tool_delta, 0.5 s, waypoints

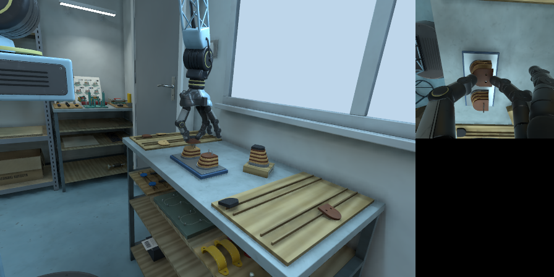R -41 203 814, -1 100 3, 81 -1 58, 26, tips 0 -29 176, 30 100 174, 0 21 178, -30 101 173. Base. Camera 307, 2 25 97, 100 -7 0

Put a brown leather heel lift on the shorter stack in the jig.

R500499505500500500485t500506498m500492497r500500500
